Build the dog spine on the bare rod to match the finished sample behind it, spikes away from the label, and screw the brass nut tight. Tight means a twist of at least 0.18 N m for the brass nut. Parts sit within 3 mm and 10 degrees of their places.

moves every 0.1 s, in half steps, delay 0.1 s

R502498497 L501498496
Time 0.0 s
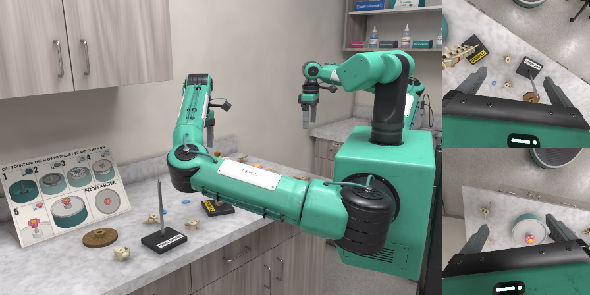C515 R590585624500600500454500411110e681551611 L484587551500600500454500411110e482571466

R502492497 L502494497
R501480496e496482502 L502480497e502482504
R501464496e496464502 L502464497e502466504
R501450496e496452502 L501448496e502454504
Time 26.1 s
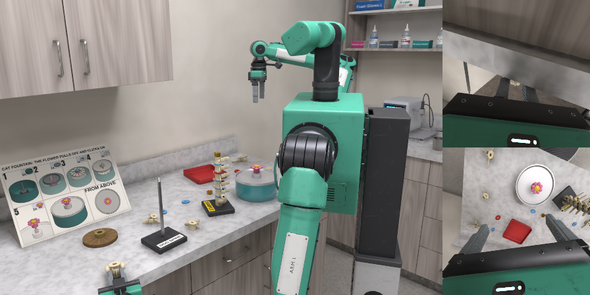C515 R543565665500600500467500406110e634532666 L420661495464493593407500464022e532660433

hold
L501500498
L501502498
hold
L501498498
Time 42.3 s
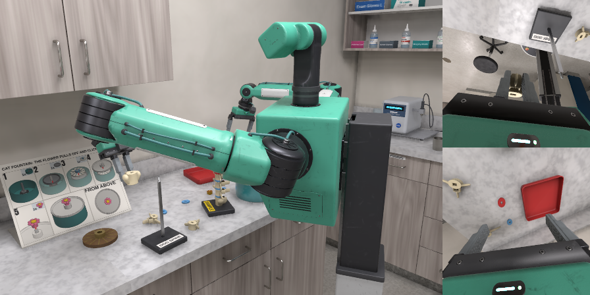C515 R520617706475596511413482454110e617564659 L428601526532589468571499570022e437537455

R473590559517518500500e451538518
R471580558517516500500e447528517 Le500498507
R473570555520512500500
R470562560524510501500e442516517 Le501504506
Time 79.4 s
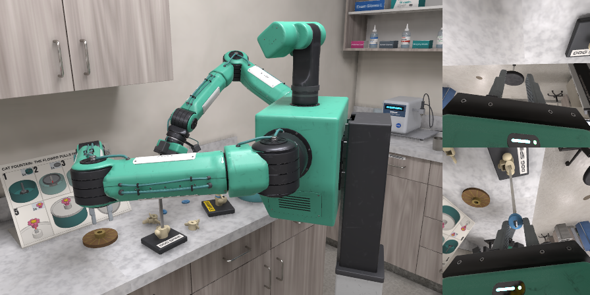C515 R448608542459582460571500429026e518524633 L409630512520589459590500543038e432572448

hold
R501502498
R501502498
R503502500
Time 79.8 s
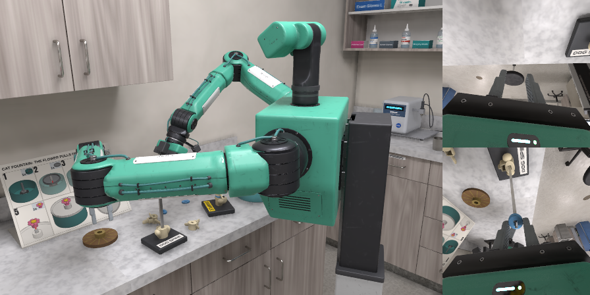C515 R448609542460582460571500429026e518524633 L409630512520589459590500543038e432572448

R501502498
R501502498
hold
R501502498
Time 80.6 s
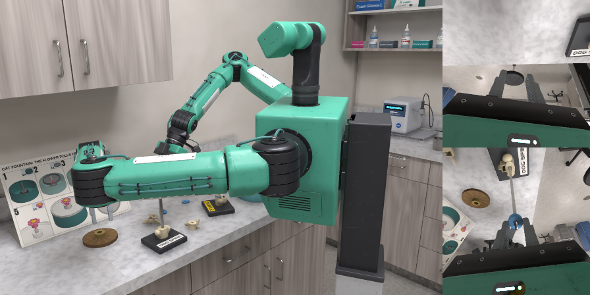C515 R448609542459582460571500429026e518524633 L409630512520589459590500543038e432572448

hold
R501504498
hold
hold
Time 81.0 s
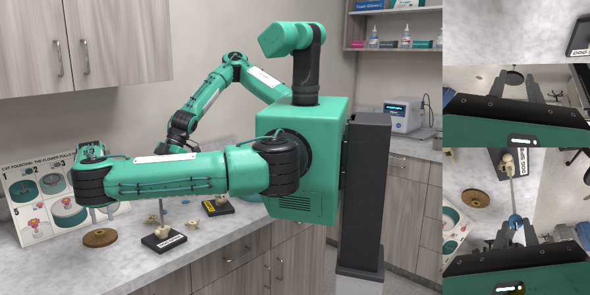C515 R448610541459582460571500429026e518525633 L409630512520589459590500543038e432572448

hold
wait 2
R501504498
R501508498
R503512500
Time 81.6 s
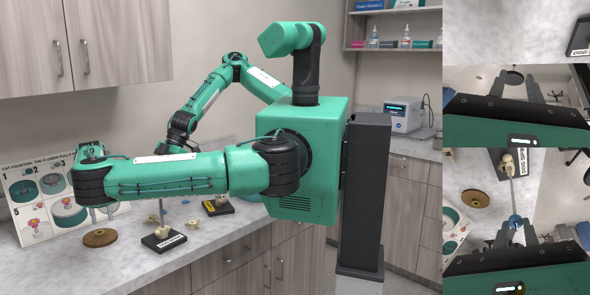C515 R448610541459582460571500429026e517525633 L409630512520589459590500543038e432572448

R503512500
R503512500
R503512500
R503510500
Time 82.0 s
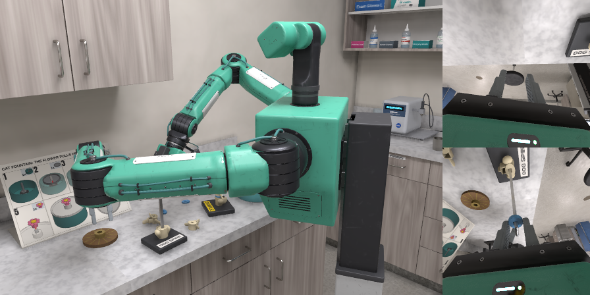C515 R448613541459582460571500429026e516527633 L409630512520589459590500543038e432572448

R503510500
R501510498
R501510498
R501510498
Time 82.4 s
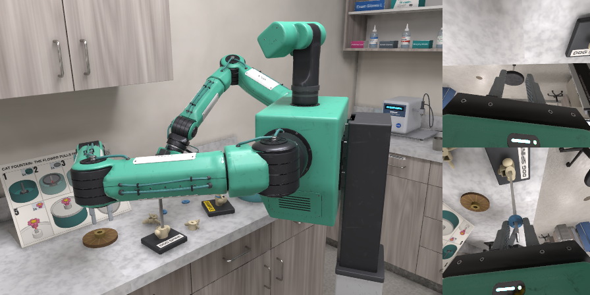C515 R448615541459582460571500429026e516528633 L409630512520589459590500543038e432572448

R503512500
R503512500
R503510500
R503510500
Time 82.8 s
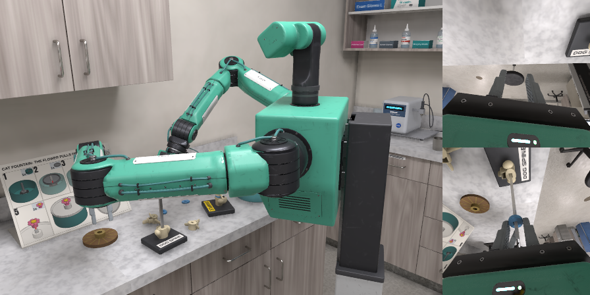C515 R448618541459582460571500429026e514530633 L409630512520589459590500543038e432572448

R501510498
R501512498
R501510498
R503512500
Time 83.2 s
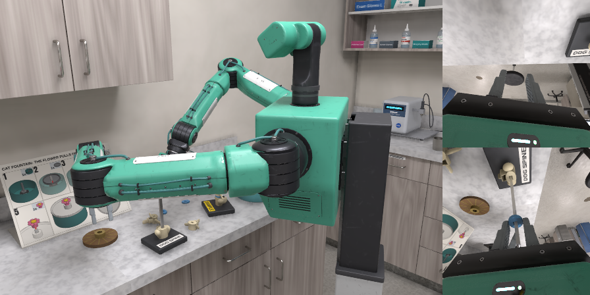C515 R448621541460582460571500429026e514531633 L409630512520589459590500543038e432572448

R503512500
R503512500
R501510498
R501510498
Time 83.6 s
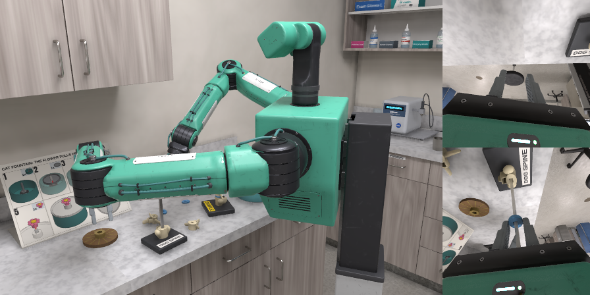C515 R448623541460582460571500429026e513533633 L409630512520589459590500543038e432572448

R501510498
R501512498
R503512500
R503512500
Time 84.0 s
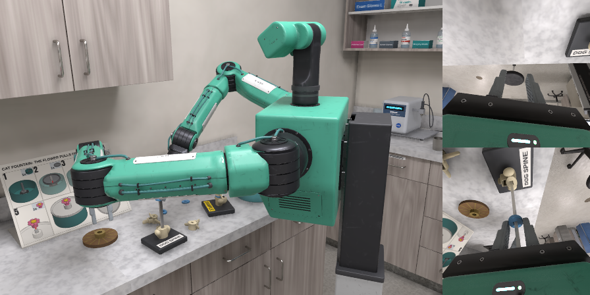C515 R448626541460582460571500429026e512535633 L409630512520589459590500543038e432572448

R503510500
R501510498
R501510498
R501510498
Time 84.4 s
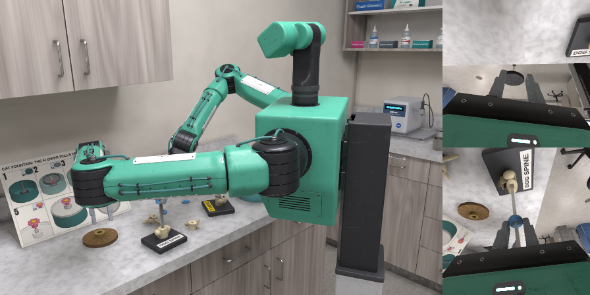C515 R448628541459582460571500429026e511537633 L409630512520589459590500543038e432572448

R501512498
R503510500
hold
hold
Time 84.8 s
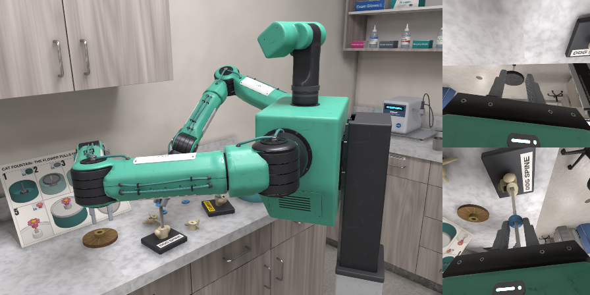C515 R448630541460582460571500429026e511539634 L409630512520589459590500543038e432572448

hold
R501500498
R501506498
R503510500
R503512500
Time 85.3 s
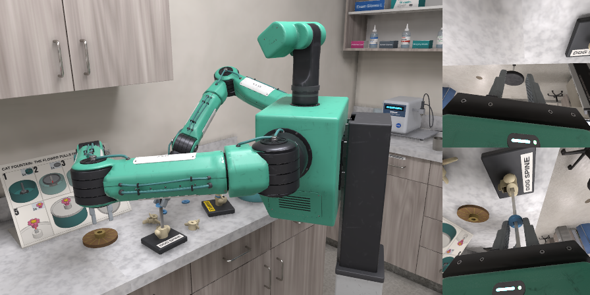C515 R448631541460582460571500429026e510540634 L409630512520589459590500543038e432572448

R503510500
R503510500
R503510500
R503512500
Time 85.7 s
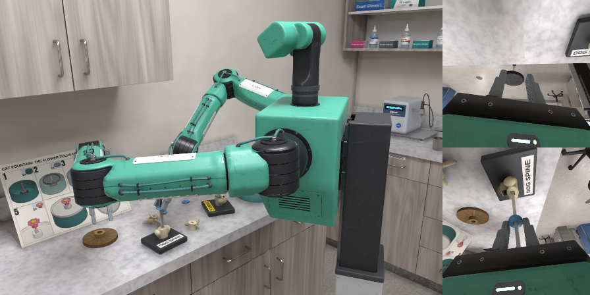C515 R448634541459582460571500429026e510542634 L409630512520589459590500543038e432572448

R503512500
R503510500
R503510500
R503510500
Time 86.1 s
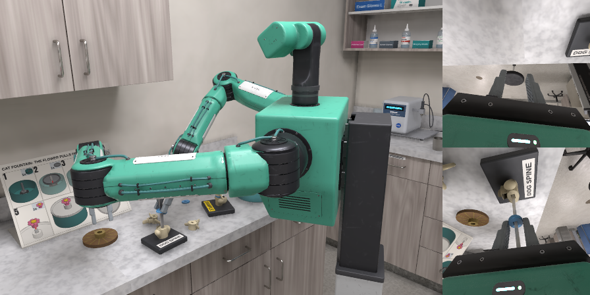C515 R448636541459582460571500429026e509544634 L409630512520589459590500543038e432572448

R503510500
R503510500
R503512500
R503512500
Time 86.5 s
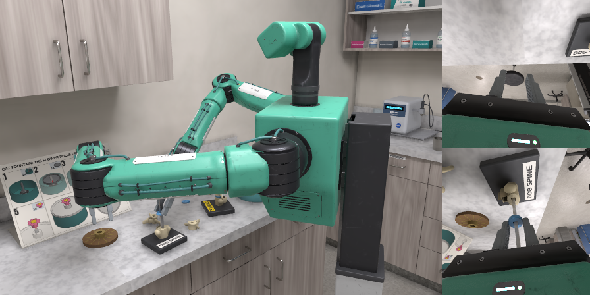C515 R448639541459582460570500429026e508547634 L409630512520589459590500543038e432572448

R503510500
R503510500
R503510500
R503512500
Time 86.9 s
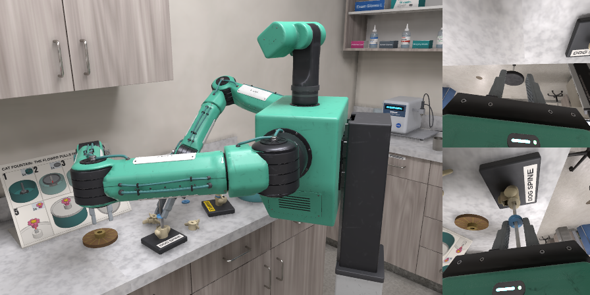C515 R448641541459582460571500429026e508549635 L409630512520589459590500543038e432572448

R503512500
R503510500
R503510500
R503510500
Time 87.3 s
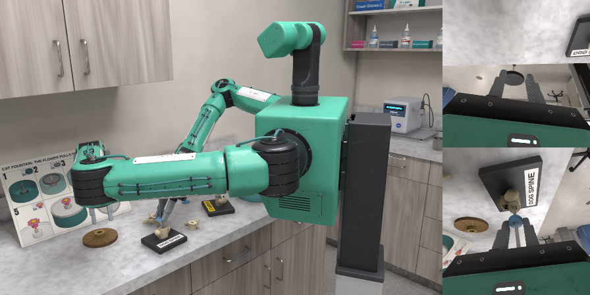C515 R448644541459582460571500429026e508552635 L409630512520589459590500543038e432572448

R503510500
R503510500
R503510500
R503510500
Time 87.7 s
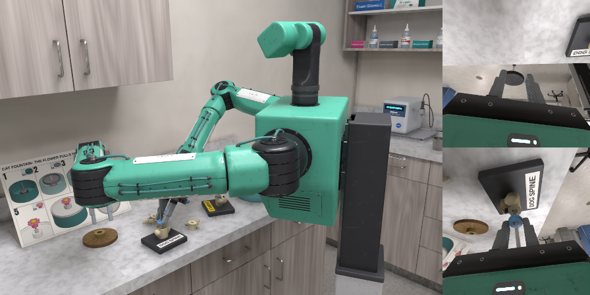C515 R448646541459582460571500429026e507554635 L409630512520589459590500543038e432572448

R503510500
R503508500
R503506500
R503504500
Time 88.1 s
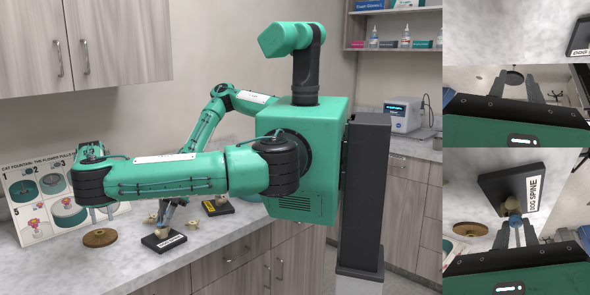C515 R448648541459582460571500429026e507556635 L409630512520589459590500543038e432572448

R503502500
R503502500
R503502500
R503502500
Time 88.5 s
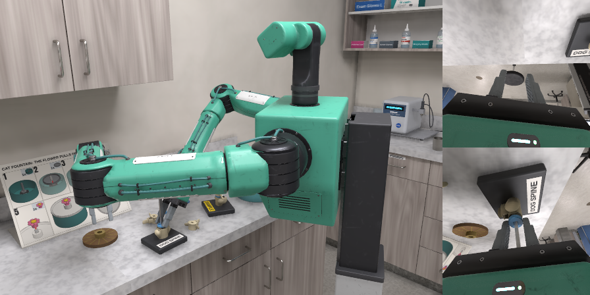C515 R448649541459582460571500429026e507557635 L409630512520589459590500543038e432572448

R503502500
R503502500
R503502500
R503502500
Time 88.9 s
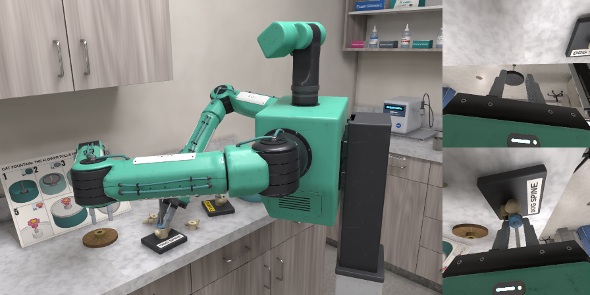C515 R448650541459582460571500429026e507557635 L409630512520589459590500543038e432572448

R503504500
R503504500
R503498500
hold
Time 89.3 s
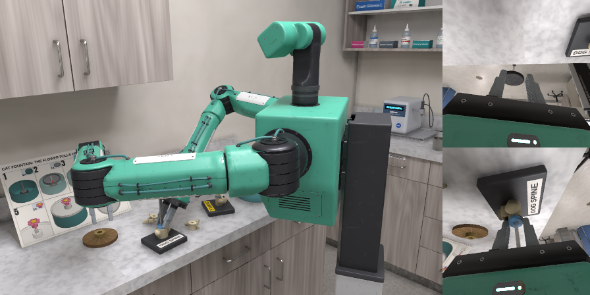C515 R448650541459582460571500429026e507558635 L409630512520589459590500543038e432572448

hold
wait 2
R503498500500500500515
R503498500500500500512
hold
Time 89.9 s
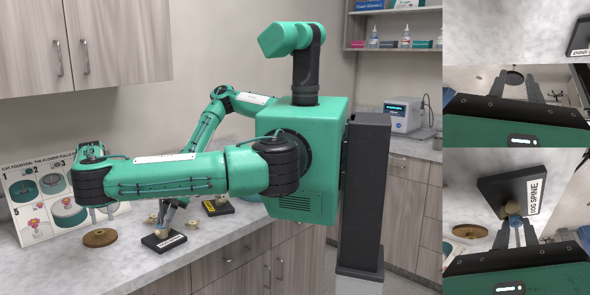C515 R448650541460582460571500429041e507557635 L409630512520589459590500543038e432572448

hold
hold
hold
R512478507
R521454516
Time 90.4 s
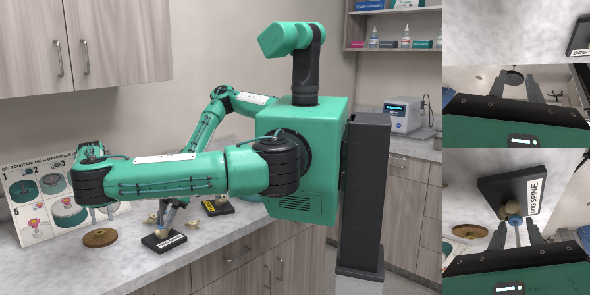C515 R448650542460582460571500429038e508556636 L409630512520589459590500543038e432572448

R528426526
R529410532e544416521
R527400533500498500500
R525398534
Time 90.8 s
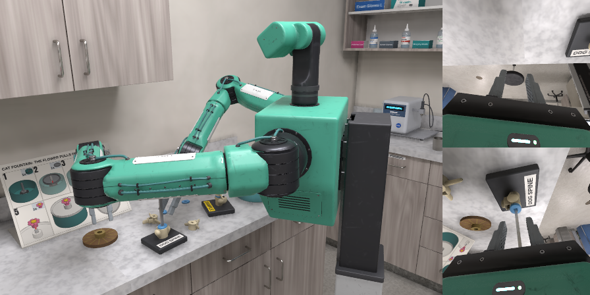C515 R453634547459582460571500429038e517540641 L409630512520589459590500543038e432572448

R525404544500502500500e570424523
R528410556500506500500
R525420569500510497500
R518430582501514496500
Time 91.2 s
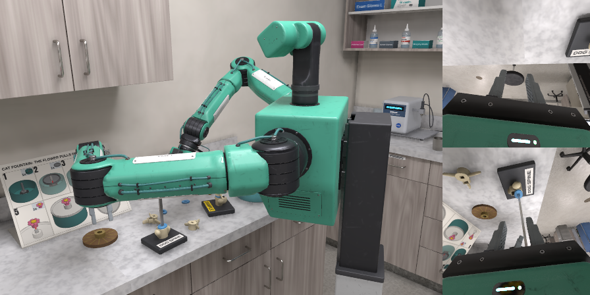C515 R458614558458582461569500427038e535528647 L409630512520589459590500543038e432572448

R514442594501518496500e588496539
R514454598501520496496
R517470600499524494500e583536543
R523484603500526493500
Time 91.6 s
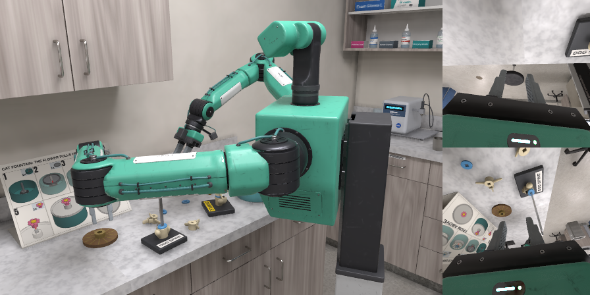C515 R461603577456583466559498419034e554530656 L409630513520589459590500543038e432572448

R526496608500526493496
R529500607502526494500e579554532
R530504606502526494500
R532506604502526494500
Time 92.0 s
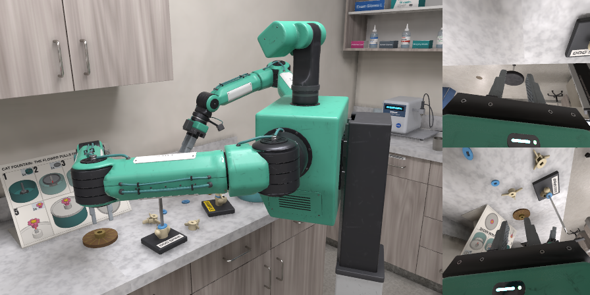C515 R466602600454585475542496409030e572541663 L409630513520589459590500543038e432572448

R530504606501526496500
R532504607501526496500
R536504605502524494500
R542504604502524494500
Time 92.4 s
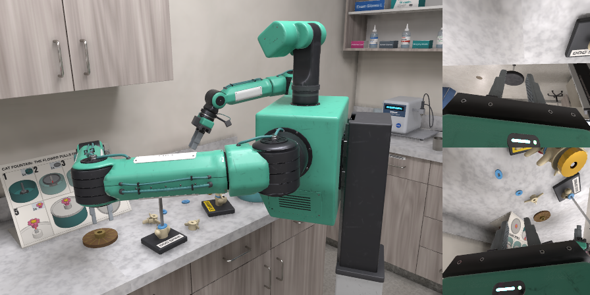C515 R473604623453587483524494403030e588549665 L409630513520589459590500543038e432572448

R543504603502526494500
R544504601500526493500
R546504598500526493500
R549506595502528494500
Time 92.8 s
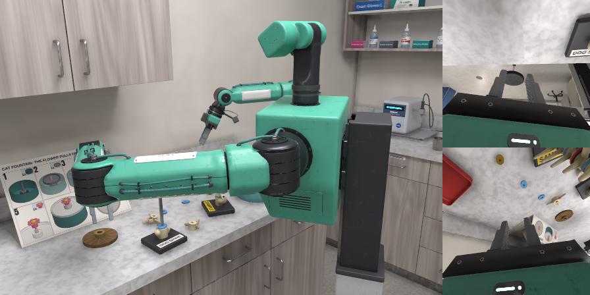C515 R482605645455589492506494400030e600558664 L409630513520589459590500543038e432572448

R550510596502528494500
R550514596502526494500
R549518595501526496500
R548522596502526494500
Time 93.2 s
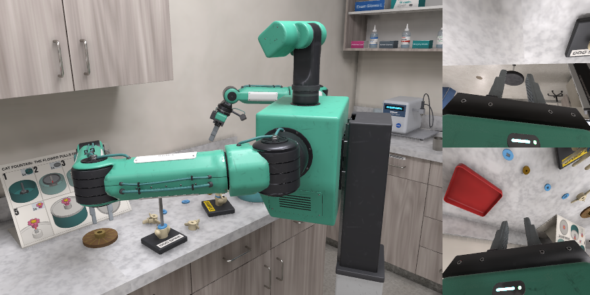C515 R492608666458591500487494401030e609564662 L409630513520589459590500543038e432572448

R550524596500526493500
R551526591502526494500
R552530587501524496500
R552532584501524496500
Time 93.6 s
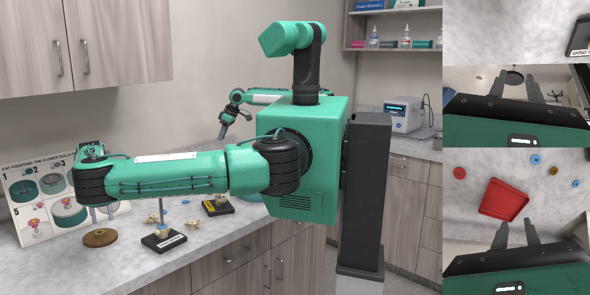C515 R501613684462592507470495405030e613567661 L409630513520589459590500543038e432572448

R550534586502524494500
R550538586502522494500
R551540589501520496500
R551538589501520496500
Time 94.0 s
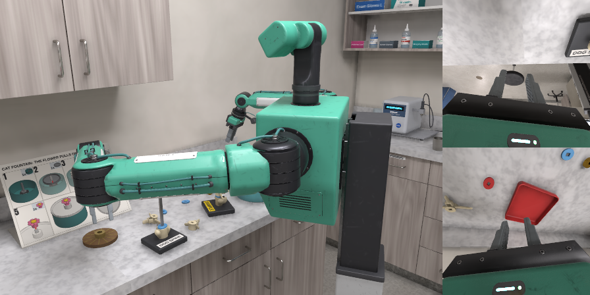C515 R513622705468594513453497412030e616568660 L409630513520589459590500543038e432572448

R548538586501518496500
R546542585502516497500
R544546584502514497500
R546550582502512497500
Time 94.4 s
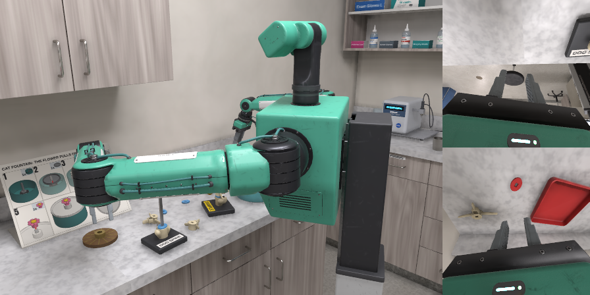C515 R523632724472595517442498418030e613567661 L409630513520589459590500543038e432572448

R546556578501510498500
R544560574501508498500
R543560565501508498500
R541558556501506498500
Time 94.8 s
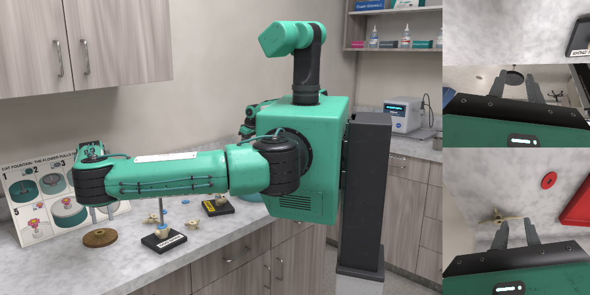C515 R532644741475595519437499422030e605567663 L409630513520589459590500543038e432572448

R530544540503504500500
R519528527503504500500
R510510510
R504500501
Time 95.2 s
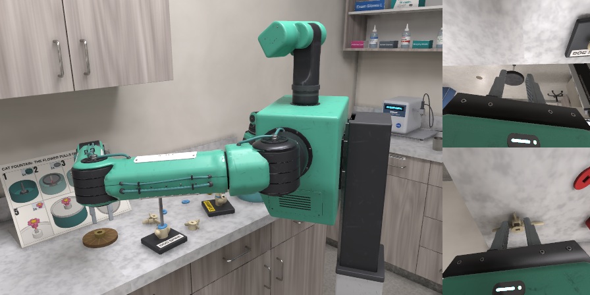C515 R538653750477595520434500425030e599568665 L409630513520589459590500543038e432572448

hold
hold
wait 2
R499496494
hold
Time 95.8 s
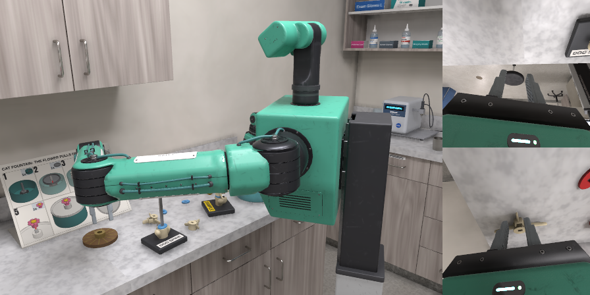C515 R537653750477595521434500425030e599568665 L409630513520589459590500543038e432572448

hold
hold
R501498496500500500496
R500502497
R498506499
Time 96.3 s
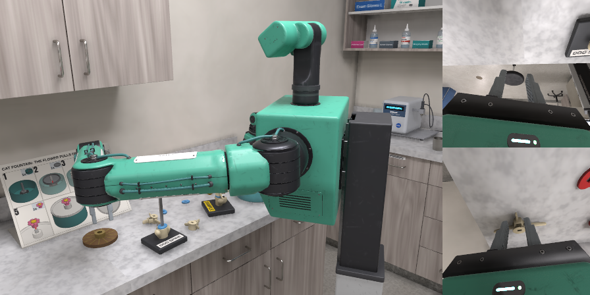C515 R537654749477595521434500425026e599568665 L409630513520589459590500543038e432572448

R497506500
R497506500
R498508499500500500496
R498508499
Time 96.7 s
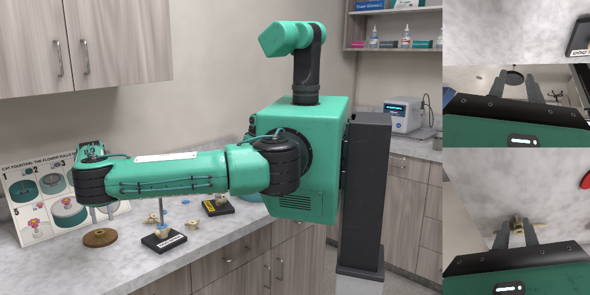C515 R537656750477595520434500425022e596569665 L409630513520589459590500543038e432572448

R498506499
R498506499
R498508499
R497508500
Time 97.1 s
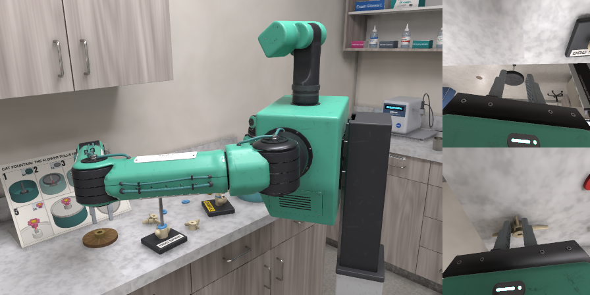C515 R536658751477595520434500425022e594570666 L409630513520589459590500543038e432572448

R497506500500500500503
R498506499
R498506499500500500496
R498508499
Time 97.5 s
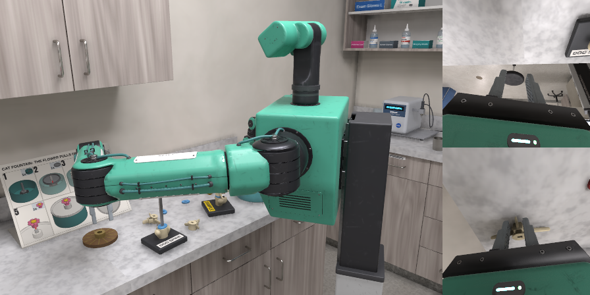C515 R535660751477595520434500425025e592570666 L409630513520589459590500543038e432572448

R498508499
R498508499
R498506499
R498506499
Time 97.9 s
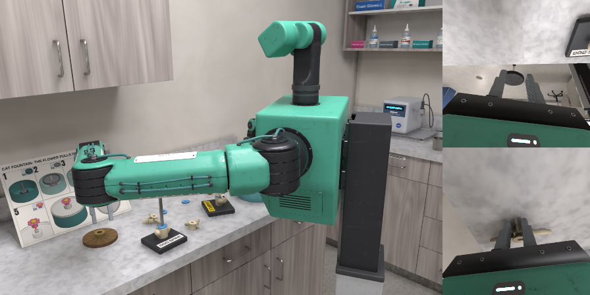C515 R535663752477595520434500425020e589572666 L409630513520589459590500543038e432572448

R497506500
R498504499
hold
hold
